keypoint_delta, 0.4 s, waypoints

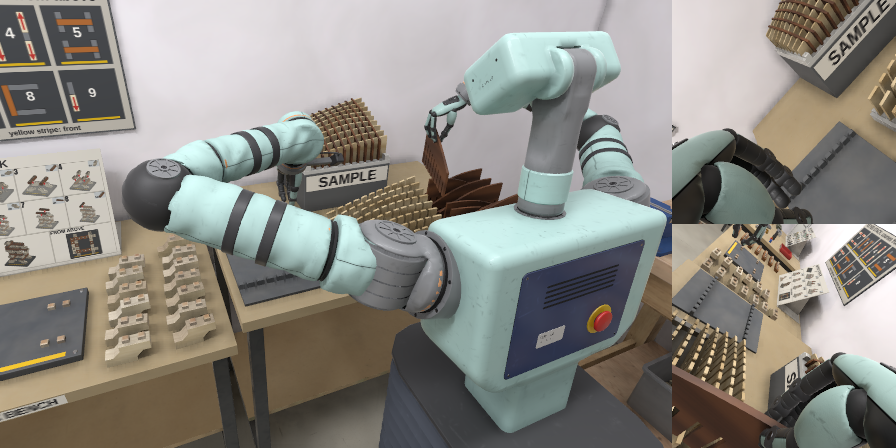R 287 380 1082, -4 100 2, -100 -4 2, 2, tips 12 31 105, 19 45 106, 4 47 105. L -82 437 813, 0 100 1, 40 1 -92, 12, tips 13 -27 105, 18 -51 105, 3 -52 105. Base. Camera 658, 2 52 85, 100 -4 0

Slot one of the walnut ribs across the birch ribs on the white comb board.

R479502473496499500506500493t501509497i499493497m500497499 L500499500501501496497500504t499499500m500500500 B500499500
